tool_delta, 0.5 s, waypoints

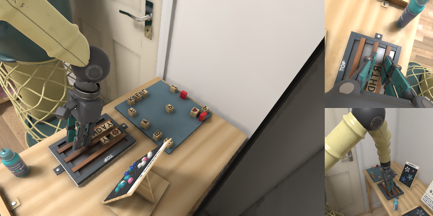R -191 487 331, -23 94 -25, -73 0 68, 23. Camera 536, 7 71 70, 99 -10 0

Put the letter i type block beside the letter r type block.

R499499500501500500515
